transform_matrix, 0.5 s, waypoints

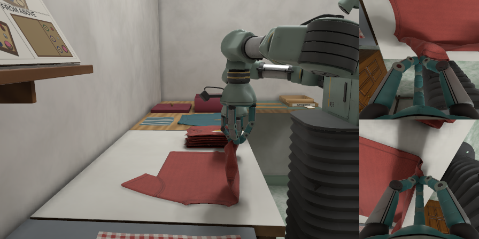R 427 -99 67, 0 0 -100, -97 26 0, 1, tips 0 -9 148, 6 5 148, -7 6 148. L 445 202 155, 0 0 -100, 50 -86 0, 0, tips 0 9 148, 5 -5 149, -5 -5 148. Base. Camera 534 1020 368, 8 -98 -20, -100 -8 -2
right matrix: -0.260 -0.966 0.003 0.427 -0.966 0.260 0.004 -0.099 -0.004 -0.002 -1.000 0.067; gripper: 0.001; thumb: 0.000 -0.009 0.148; index: 0.006 0.005 0.148; middle: -0.007 0.006 0.148
left matrix: 0.863 0.505 0.000 0.445 0.505 -0.863 0.000 0.202 0.000 0.000 -1.000 0.155; gripper: 0.000; thumb: 0.000 0.009 0.148; index: 0.005 -0.005 0.149; middle: -0.005 -0.005 0.148
base: 0.000 0.000 0.000

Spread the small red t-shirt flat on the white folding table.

right matrix: -0.259 -0.966 0.003 0.414 -0.966 0.259 0.004 -0.098 -0.005 -0.002 -1.000 0.065; gripper: 0.033; thumb: 0.000 0.019 0.131; index: -0.024 -0.014 0.122; middle: 0.023 -0.014 0.122
left matrix: 0.863 0.505 0.001 0.415 0.505 -0.863 0.000 0.201 0.000 0.001 -1.000 0.164; gripper: 0.035; thumb: 0.000 -0.018 0.131; index: -0.026 0.015 0.121; middle: 0.025 0.014 0.122
